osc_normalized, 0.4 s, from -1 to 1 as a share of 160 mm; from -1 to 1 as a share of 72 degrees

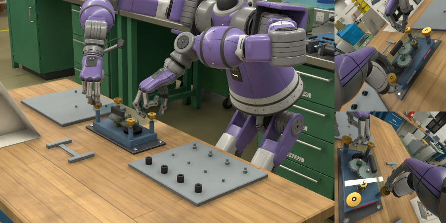R 558 -86 100, 2 0 -100, 67 74 1, 0, tips 15 54 118, 23 57 125, 3 50 123, -10 43 56. L 473 89 96, 0 0 -100, -91 42 0, 37, tips 15 -21 125, 24 -72 125, 6 -73 125, -10 -40 66. Base. Camera 1408 1311 662, -59 -73 -34, -78 63 1

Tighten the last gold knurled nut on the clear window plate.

[-0.002, -0.002, -0.001, 0.003, 0.003, -0.024, 1.00, -0.014, -0.116, 0.064, 0.014, 0.061, 0.026, 0.005, 0.053, 0.032, 0.000, -0.007, 0.023, 0.000, 0.000, 0.000, 0.000, 0.000, 0.000, 0.24, 0.000, 0.000, 0.000, 0.000, 0.000, 0.000, 0.000, 0.000, 0.000, 0.000, 0.000, 0.000, 0.000, 0.000, 0.000]
